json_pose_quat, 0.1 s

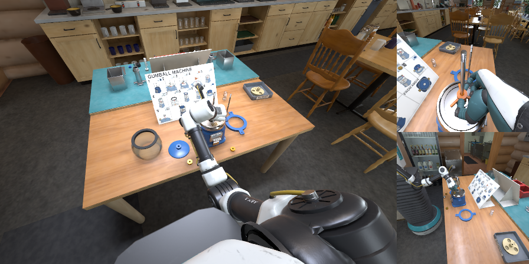R 559 -346 180, 56 -5 -83, -11 -99 -1, 11, tips 17 27 107, 18 62 108, 6 45 64, -10 43 57, -22 41 52. Base. Head -25 48. Camera 84 -36 711, 57 -28 -77, -42 -91 2
{"arm": {"position": [0.559, -0.346, 0.180], "rotation": [0.010, 0.955, -0.052, 0.291], "gripper": 0.011, "thumb": [0.017, 0.027, 0.107], "index": [0.018, 0.062, 0.108], "middle": [0.006, 0.045, 0.064], "ring": [-0.010, 0.043, 0.057], "little": [-0.022, 0.041, 0.052]}, "base": [0.000, 0.000, 0.000], "head": [-0.435, 0.838]}

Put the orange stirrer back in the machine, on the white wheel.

{"arm": {"position": [0.558, -0.346, 0.166], "rotation": [0.010, 0.955, -0.052, 0.292], "gripper": 0.008, "thumb": [0.017, 0.029, 0.106], "index": [0.019, 0.058, 0.106], "little": [-0.021, 0.041, 0.052]}, "head": [-0.432, 0.839]}
